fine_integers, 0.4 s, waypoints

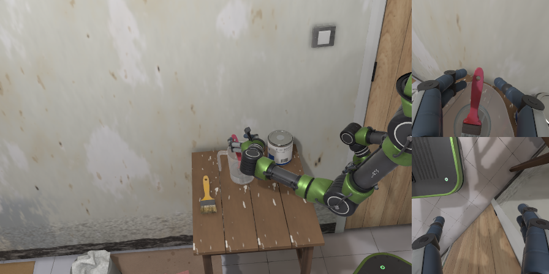R 364 -221 629, 0 0 -100, 100 0 0, 126, tips 0 -75 146, 12 74 147, -12 74 147. L 743 134 906, 88 -32 -35, -35 -94 0, 48, tips 0 34 146, 12 -32 147, -12 -32 146. Camera -145 1138 2058, 56 -52 -64, -73 -68 -9
36373,-22074,62911,-22202,-22201,32,12610,0,-7484,14559,1151,7361,14675,-1152,7361,14675,74321,13387,90640,23867,-4236,16623,4822,0,3355,14571,1151,-3189,14689,-1152,-3166,14631

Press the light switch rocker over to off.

36326,-22075,62943,-22210,-22208,13,12610,0,-7483,14560,1152,7360,14675,-1151,7360,14675,68032,2719,103006,22885,-6087,15773,4748,0,3348,14577,1152,-3175,14696,-1151,-3177,14625
